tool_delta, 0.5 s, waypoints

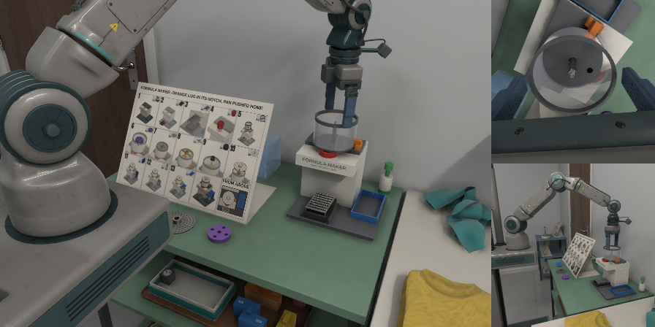R 216 326 859, 0 100 0, 14 0 -99, 110. Base. Camera 582, 0 47 88, 100 0 0

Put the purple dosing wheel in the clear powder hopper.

R449554472500500470490 B500500500
